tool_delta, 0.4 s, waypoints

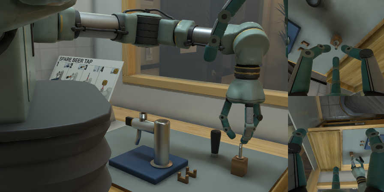R 174 29 400, 0 100 0, -29 0 96, 142, tips 0 -82 147, 71 41 147, -71 41 147. L 254 260 723, 0 100 0, 89 0 46, 30, tips 0 23 147, 20 -12 147, -20 -11 147. Base. Camera 379, 0 21 98, 100 -1 0

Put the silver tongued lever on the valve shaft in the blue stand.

R500500500 L500500549500500500491t500497500i497502500m503502500 B500500500
